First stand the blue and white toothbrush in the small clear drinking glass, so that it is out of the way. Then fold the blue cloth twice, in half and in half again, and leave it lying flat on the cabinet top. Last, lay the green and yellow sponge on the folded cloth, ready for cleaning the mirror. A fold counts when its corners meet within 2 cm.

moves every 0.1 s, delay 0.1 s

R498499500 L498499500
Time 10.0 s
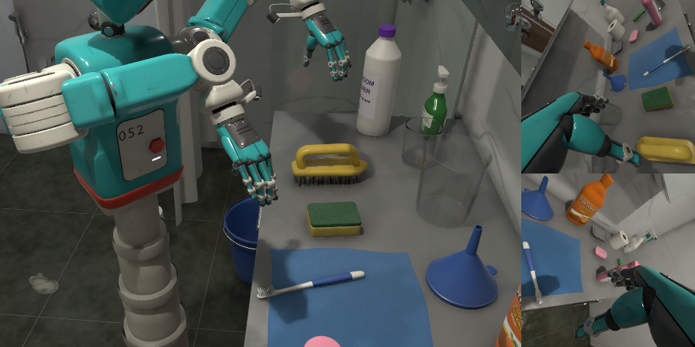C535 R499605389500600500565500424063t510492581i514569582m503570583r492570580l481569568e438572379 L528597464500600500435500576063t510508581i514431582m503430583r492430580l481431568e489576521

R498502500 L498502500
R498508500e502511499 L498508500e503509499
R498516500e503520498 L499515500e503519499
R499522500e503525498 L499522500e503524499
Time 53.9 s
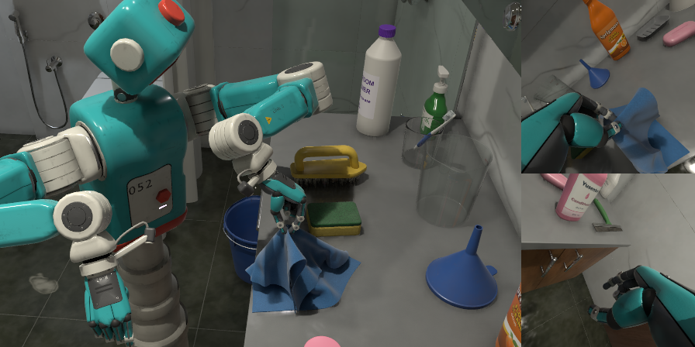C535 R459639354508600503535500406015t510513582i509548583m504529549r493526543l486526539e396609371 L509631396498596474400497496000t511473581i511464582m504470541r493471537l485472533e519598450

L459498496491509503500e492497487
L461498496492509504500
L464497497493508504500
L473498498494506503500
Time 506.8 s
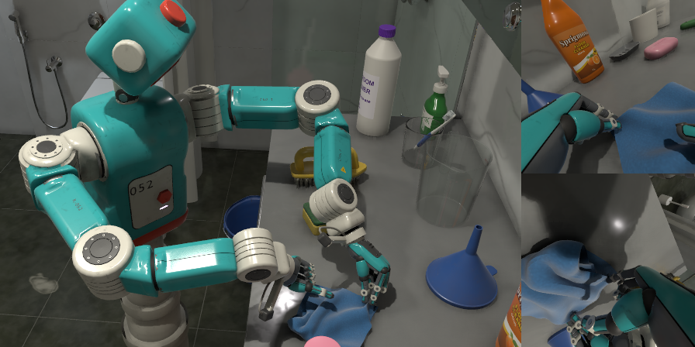C535 R526658389589544491477563574034t510501582i510561583m504529549r493527543l485526539e448631378 L544659387489586450409512540000t510472583i510463584m504470546r494473540l487474536e527615463

Ri502507498 Lm500500498
Ll500499499
L498498501m500500498r499499499
L498496500m500500498
L498495500l500499500
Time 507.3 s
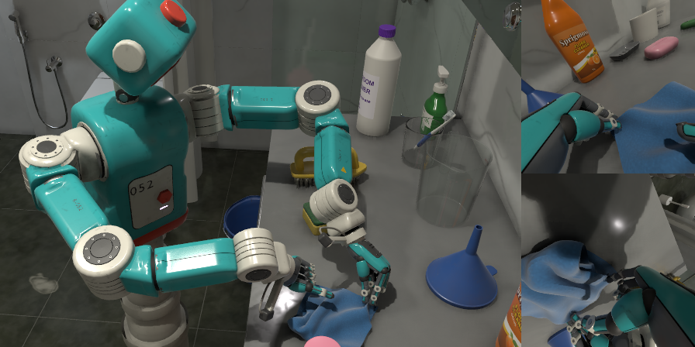C535 R526658389589544491477563574034t510501582i510561582m504529549r493527543l485526539e448631378 L544659387489586450409512540000t510472583i510463584m504470544r494473538l486473534e527615463

L497494500r500499499
L497494501m500500499
L497494502
L497494501
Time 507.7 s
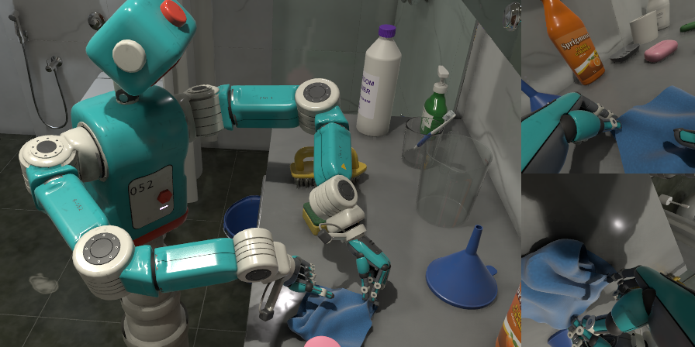C535 R526658389589544491477563574034t510501582i510561582m504529549r493527543l485526539e448631378 L544657387489586450409512540000t510472583i510463584m504470542r493472537l486472534e527614463

L497494500
L497495500
hold
hold
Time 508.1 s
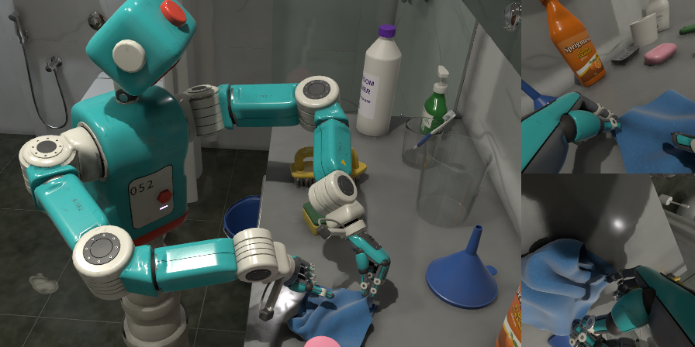C535 R526658389590544491477563574034t510501582i510561582m504529549r493527543l485526539e448631378 L543655387489586450409512540000t510472583i510463584m504470542r493472537l486472534e527613464

hold
L499500501498498497500
L500501502496496495500
L500503502495496495500
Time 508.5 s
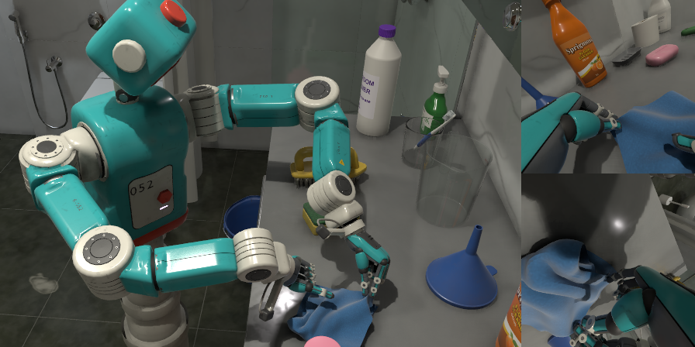C535 R526658389590544491477563574034t510501582i510561582m504529549r493527543l485526539e448631378 L544655387492585448409515538000t510472583i510463584m504470542r493472537l486472534e527614464

L500503501496496496500
L499503501497498498500
Ri502507499 L499504501
Ri502507500 L499504501
